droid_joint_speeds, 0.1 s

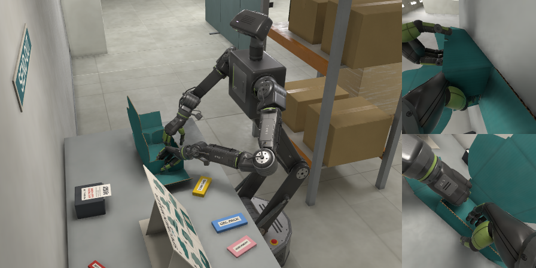R joints 45 7 -60 109 18 -101 52, 432 48 72, -4 -1 -100, 97 24 -5, 40, tips 15 19 124, 21 74 125, 4 73 125, -13 72 122, -28 74 110. L joints 36 51 -59 108 41 -25 -44, 525 144 33, 78 1 -63, -6 100 -6, 0, tips 16 -36 124, 22 -50 125, 5 -51 123, -12 -50 122, -30 -50 110. Torso joints 460. Base. Camera 792 1600 1119, -25 -81 -53, -95 31 -1

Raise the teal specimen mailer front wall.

[0.00, 0.00, 0.00, 0.00, 0.00, 0.00, 0.00, 0.57, 0.000, 0.000, 0.000, 0.000, 0.000, 0.000, 0.000, 0.000, 0.000, 0.000, 0.000, 0.000, 0.000, 0.000, 0.000, 0.00, 0.00, 0.00, 0.00, 0.00, 0.00, 0.00, 1.00, 0.000, 0.000, 0.000, 0.000, 0.000, 0.000, 0.000, 0.000, 0.000, 0.000, 0.000, 0.000, 0.000, 0.000, 0.000, 0.000, 0.000, 0.000, 0.00]
